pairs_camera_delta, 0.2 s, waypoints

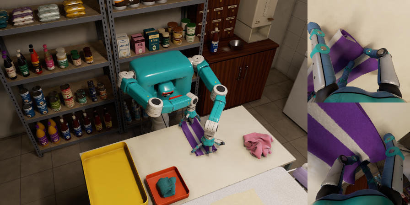R 257 145 1827, 4 79 61, -30 -57 76, 4, tips 0 -7 122, 75 0 122, 0 10 121, -76 0 121. L 334 297 1632, 1 73 68, 30 65 -70, 35, tips 0 24 123, 95 0 110, 0 -24 123, -96 0 108. Base. Camera 1307, -2 -76 -64

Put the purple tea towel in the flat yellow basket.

R: position x=+0 y=+0 z=+0 grip=-4 thumb thumb_x=+0 thumb_y=+5 thumb_z=-3 index index_x=+0 index_y=+0 index_z=+0 middle middle_x=+0 middle_y=-8 middle_z=-4 ring ring_x=+0 ring_y=+0 ring_z=+0 | L: position x=+0 y=+4 z=+4 thumb thumb_x=+0 thumb_y=+0 thumb_z=-1 index index_x=+2 index_y=+0 index_z=-1 middle middle_x=+0 middle_y=+0 middle_z=+0 ring ring_x=+0 ring_y=+0 ring_z=+1 | base forward=+0 left=+0 turn_left=+0.0
